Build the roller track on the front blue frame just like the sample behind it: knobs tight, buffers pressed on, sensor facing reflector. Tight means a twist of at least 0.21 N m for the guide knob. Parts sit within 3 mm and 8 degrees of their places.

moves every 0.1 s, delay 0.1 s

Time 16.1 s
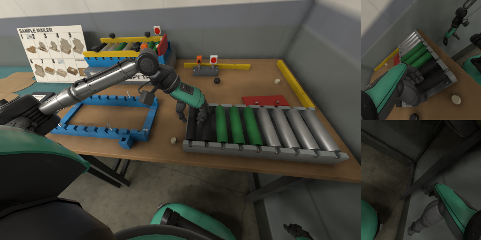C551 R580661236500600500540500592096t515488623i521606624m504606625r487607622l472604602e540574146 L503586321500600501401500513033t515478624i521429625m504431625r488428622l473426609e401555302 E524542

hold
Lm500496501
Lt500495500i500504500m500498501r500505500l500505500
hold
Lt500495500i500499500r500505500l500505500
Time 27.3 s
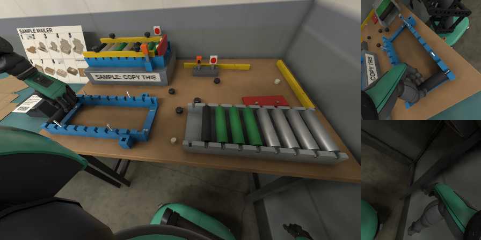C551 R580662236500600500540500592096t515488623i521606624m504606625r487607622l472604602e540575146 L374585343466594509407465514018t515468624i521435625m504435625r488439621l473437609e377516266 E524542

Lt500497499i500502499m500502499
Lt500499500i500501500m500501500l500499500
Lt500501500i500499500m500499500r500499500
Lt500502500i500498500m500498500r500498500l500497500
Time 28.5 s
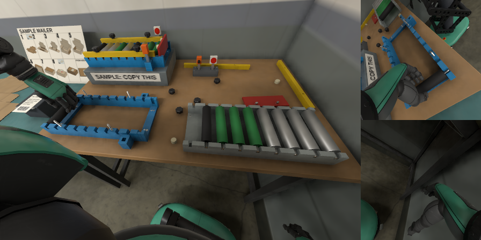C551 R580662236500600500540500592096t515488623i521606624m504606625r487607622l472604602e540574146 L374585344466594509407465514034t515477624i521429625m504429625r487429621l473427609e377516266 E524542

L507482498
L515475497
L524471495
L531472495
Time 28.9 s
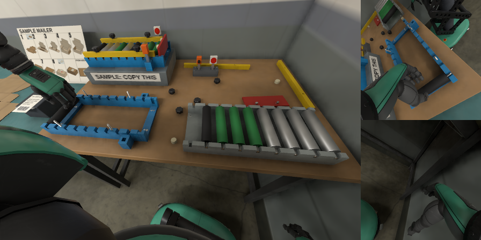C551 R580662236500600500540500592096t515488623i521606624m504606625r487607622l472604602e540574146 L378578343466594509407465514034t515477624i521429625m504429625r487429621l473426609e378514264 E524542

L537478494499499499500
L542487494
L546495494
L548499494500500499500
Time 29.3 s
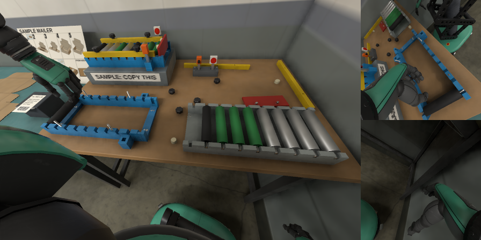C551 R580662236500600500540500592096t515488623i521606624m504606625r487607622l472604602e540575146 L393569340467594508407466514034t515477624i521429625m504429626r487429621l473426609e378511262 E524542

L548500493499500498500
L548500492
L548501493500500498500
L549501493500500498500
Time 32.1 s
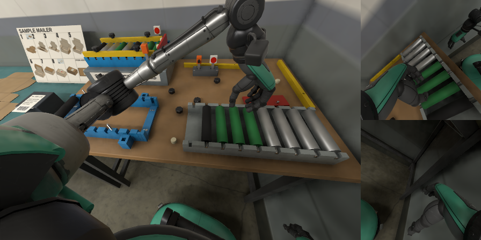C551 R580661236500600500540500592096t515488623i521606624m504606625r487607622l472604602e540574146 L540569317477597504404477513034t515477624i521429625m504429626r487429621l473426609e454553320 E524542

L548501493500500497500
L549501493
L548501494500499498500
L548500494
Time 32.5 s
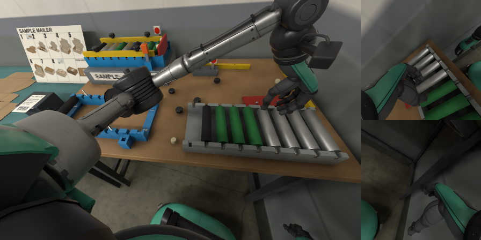C551 R580661236500600500540500592096t515488623i521606624m504606625r487607622l472604602e540574146 L562569313479598503403479513034t515477624i521429625m504429626r487429621l473426609e472550316 E524542

L548501493499500498500e535478485
L548502494e532469485
L545503497500500497500e532469481
L541509497e530477477
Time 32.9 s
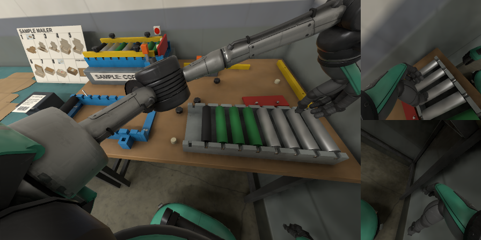C551 R580661236500600500540500592096t515488623i521606624m504606625r487607622l472604602e540574146 L583570310480598502403479513034t515477624i521429625m504429626r487429621l473426609e489540309 E524542

L534514498500499497500e526484477
L521522499e515495486
L510524500e505500495
L504523502e501503500
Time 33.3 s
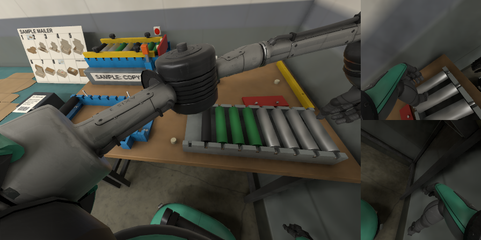C551 R580662236500600500540500592096t515488623i521606624m504606625r487607622l472604602e540575146 L597576308481598502403481513034t515477624i521429625m504429626r487429621l473426609e500533300 E524542

L502516502e500504500
L501508501
hold
hold
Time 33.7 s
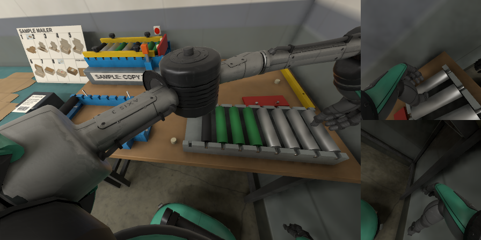C551 R580662236500600500540500592096t515488623i521606624m504606625r487607622l472604602e540574146 L598583308482598502402482512034t515477624i521429625m504429626r487429621l473426609e501534299 E524542

hold
hold
hold
L499501499
L499502497501501500500
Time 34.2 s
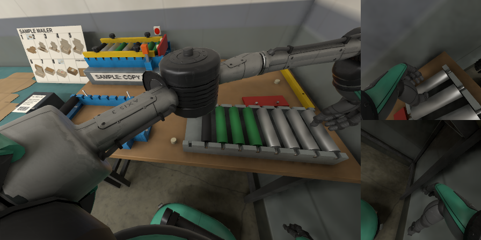C551 R580662236500600500540500592096t515488623i521606624m504606625r487607622l472604602e540575146 L598583309483598502402482512034t515477624i521429625m504429626r487429621l473426609e501534299 E524542

L499503497
L499503497
L499504499
L498504500
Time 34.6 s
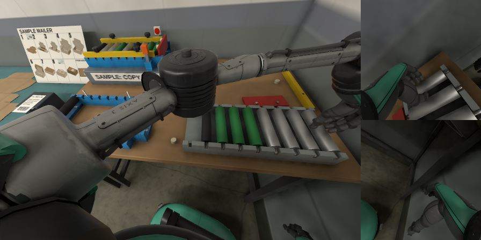C551 R580662236500600500540500592096t515488623i521606624m504606625r487607622l472604602e540575146 L598585307483598503402482513034t515477624i521429625m504429626r487429621l473426609e500535300 E524542

L498504500
L498504500
L499505500
L499505500
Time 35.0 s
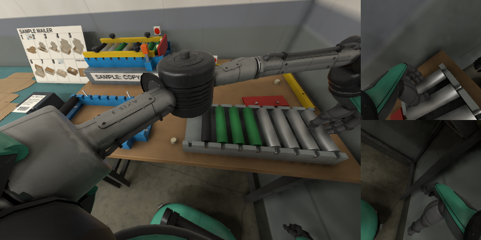C551 R580662236500600500540500592096t515488623i521606624m504606625r487607622l472604602e540575146 L598587307483598503402482513034t515477624i521428625m504428626r487429621l473426609e499536301 E524542

hold
Lm500501499
Lt500502500
Lt500503501i501501501r500500501
Lt500502501i500500501
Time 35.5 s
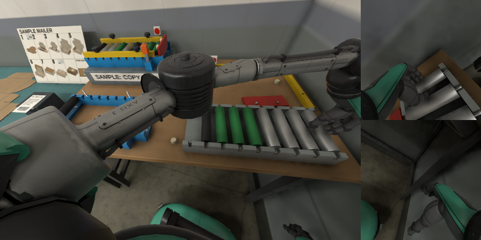C551 R580662236500600500540500592096t515488623i521606624m504606625r487607622l472604602e540575146 L597588307482598503402482513033t515476624i521428625m504428625r487428621l473426609e499536301 E524542

Lt500497501i500499500m499500500r500504500l499504500
Lt500496500m500500501r500506500
Lt500495500m500500501r500501500l500504500
L499500500t500495500m501500500l500505500
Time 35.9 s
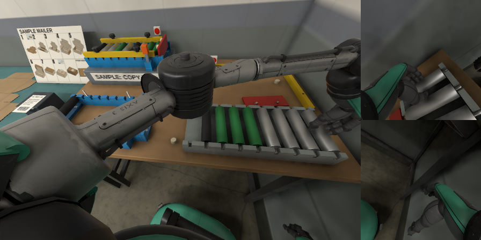C551 R580662236500600500540500592096t515488623i521606624m504606625r487607622l472604602e540575146 L597588307482598503402482513032t515474625i521427626m504427625r487429622l472429609e499536301 E524542

Lt500499499i500501500m500502499r500502499l500501500
Lt501487496i500508499m500506498r500504499
Lt502476491i500514497m500509497r500505499
Lt503470488i499517496m500510497r501506498
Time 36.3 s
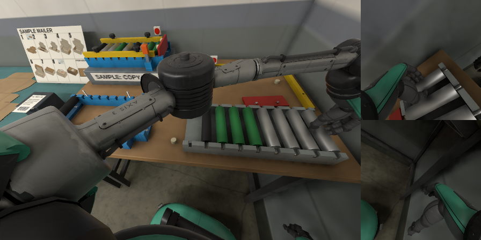C551 R580662236500600500540500592096t515488623i521606624m504606625r487607622l472604602e540575146 L597588307483598503402482513028t515471624i521428625m504428625r487428622l472432609e499536301 E524542

hold
Lm500510497
hold
Lr500505499
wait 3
L499499500
hold
hold
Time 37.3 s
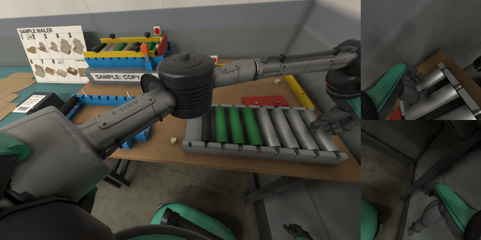C551 R580662236500600500540500592096t515488623i521606624m504606625r487607622l472604602e540575146 L597588307482598503403482513026t515469624i520429625m503428625r487429622l472431609e499537301 E524542

L499491500
L500482500
L499470500e500483501
L498463499e499475501
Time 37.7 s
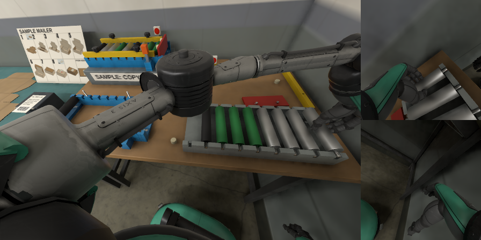C551 R580662236500600500540500592096t515488623i521606624m504606625r487607622l472604602e540575146 L597585307482598503403482513026t516469624i520428625m503429625r487429622l472431609e499535301 E524542

L493464500e494477505
L486471501i500517495e487483511
L473482505500500501500e474490521
L461490508500500502500e464496528
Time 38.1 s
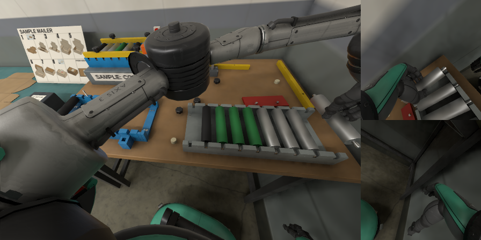C551 R580662236500600500540500592096t515488623i521606624m504606625r487607622l472604602e540575146 L594571307483598503402482513026t516469624i520428625m503429625r487430621l472431609e496526304 E524542

L454496509e459503528
L453498508500500502500e458504524
L454498507500500503500t500472488e459501519
L454501506e460502516
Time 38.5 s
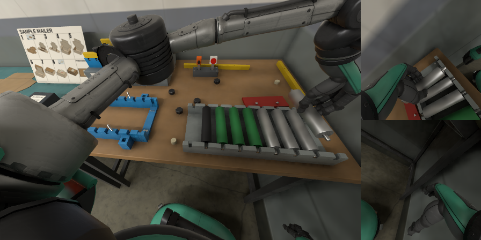C551 R581662236500600500540500592096t515488623i521606624m504606625r487607622l472604602e540575146 L576568311481598504403480513025t516469624i520429625m503429625r487430621l472431609e479526315 E524542

L454499507499500503500e459501513
L453500508e459501510
L454501508500501503500e460502508
L455500507500501503500e461501505
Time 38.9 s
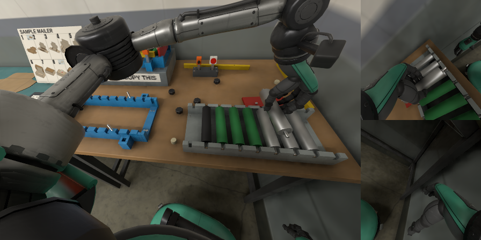C551 R580662236500600500540500592096t515488623i521606624m504606625r487607622l472604602e540575146 L556568314478597504403477513025t516469624i520428625m503429625r487430621l472431609e460527322 E524542

L455501506500500503500e460503502
L455499507500500502500e459501499
L454499507500500502500
L454500507500500503500
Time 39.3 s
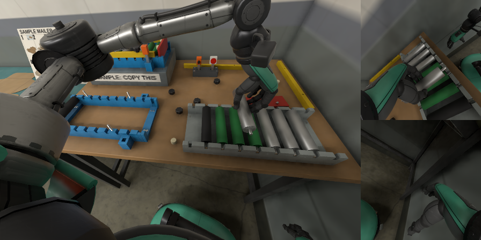C551 R580662236500600500540500592096t515488623i521606624m504606625r487607622l472604602e540575146 L536569317475597505404474513025t516469624i520428625m503429625r487430621l472431609e442527323 E524542

L455500508500500503500
L455501508499500503500
L453500508
L453498508500501502500e460500484
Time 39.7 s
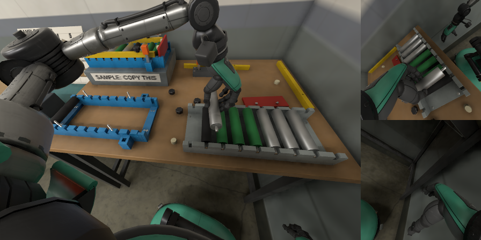C551 R580662236500600500540500592096t515488623i521606624m504606625r487607622l472604602e540575146 L516569320472596504405471513025t516469624i520428625m503429625r487430621l472431609e424529320 E524542

L454499508500501503500t499472489m501510497e463498482
L455499509500500503500
L455498509500500503500
L454499508500500503500
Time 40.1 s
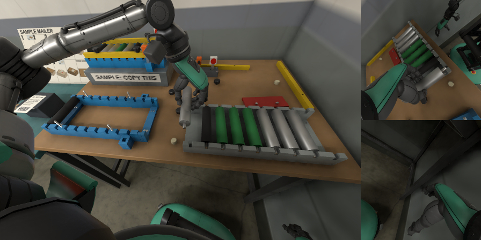C550 R581662236500600500540500592096t515488623i521606624m504606625r487607622l472604602e540575146 L496569324469595505406469513026t515469624i520429625m504429625r487430621l472431609e408530312 E524542

L455499508500500502500
L455499509500500502500
L455499508500500503500
L454500507500500503500
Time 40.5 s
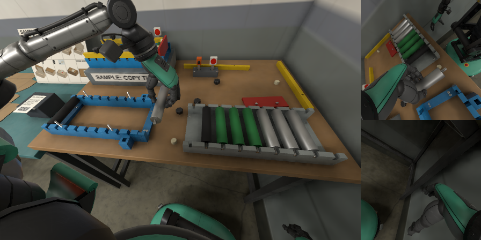C551 R581662236500600500540500592096t515488623i521606624m504606625r487607622l472604602e540575146 L476569328466594505407466513026t515469624i520429625m504429625r487430621l472431609e394531301 E524542

L454500507500500502500
L455500507500500502500
L456499507500500503500
L456499507
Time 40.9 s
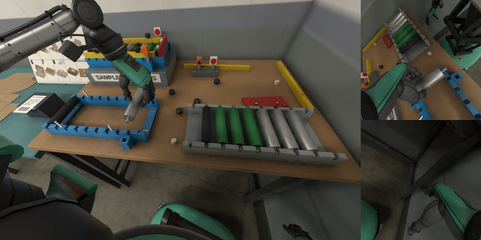C550 R581662236500600500540500592096t515488623i521606624m504606625r487607622l472604602e540575146 L455569331464593505408463513026t514469624i520429625m504429625r487430621l472431609e384531288 E524542

L456499508500500502500e489503478
L456500508500500503500e491504480
L456499508e492503482
L455497508501500502500e493501482
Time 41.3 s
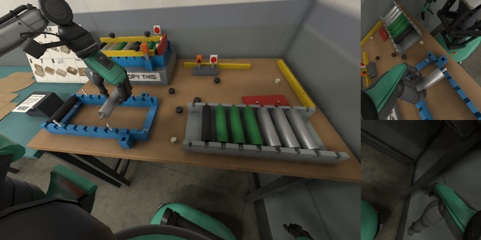C551 R580661236500600500540500592096t515488623i521606624m504606625r487607622l472604602e540574146 L435568334461592505409460513026t514469624i520429625m504429625r487430621l472431609e379530277 E524542

L454498507501501503500
L455500507
L455500508500500503500
L455500508t502472488
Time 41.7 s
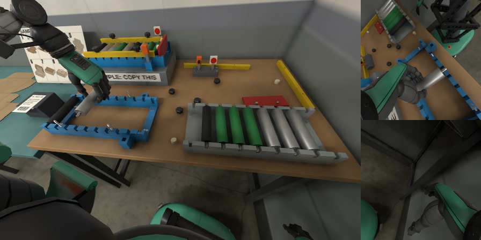C551 R580662236500600500540500592096t515488623i521606624m504606625r487607622l472604602e540575146 L416568337458591506410458514026t514469624i520429625m504429625r487430621l472431609e377531270 E524542

L455500507500500502500
L456500506500500503500
L457503506
L461507507501500502500
